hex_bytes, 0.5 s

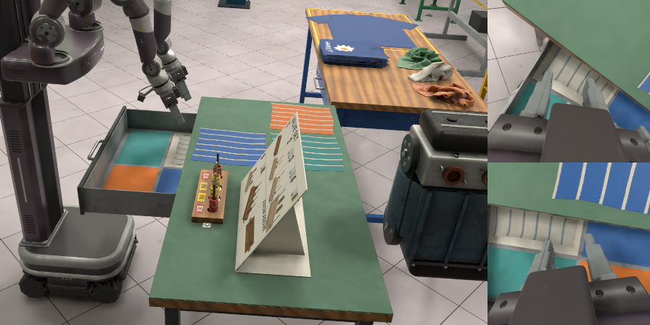R -192 854 1757, 41 91 6, 29 -7 -95, 46. L -187 855 1967, 41 91 -4, 37 -20 -91, 46. Base. Camera 1732, 3 51 86, 100 -6 0

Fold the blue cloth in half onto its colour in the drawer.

8BF82E7E0833711C3A81B8D38307E1828722BF281B800800800
